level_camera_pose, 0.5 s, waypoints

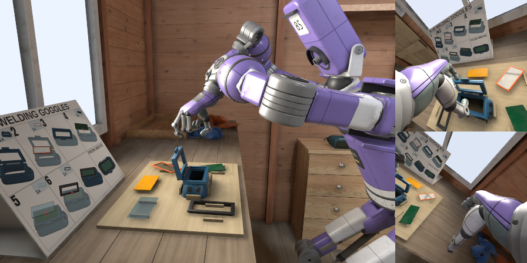R 103 62 1102, 0 100 0, -100 0 7, 96, tips 15 -12 123, 21 106 124, 4 106 125, -13 107 122. L -17 201 801, -2 100 5, 88 0 47, 36, tips 15 -12 113, 15 -82 113, 6 -43 74, -10 -40 66. Camera 365, 0 23 97, 100 0 0
R526515525500600500400500507096t500500500i500500500m500500500r500500500 L496550450498600505588500547036t500500500i500500500m500500500r500500500

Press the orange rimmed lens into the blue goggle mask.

L470581484494600506567500574036t499500500
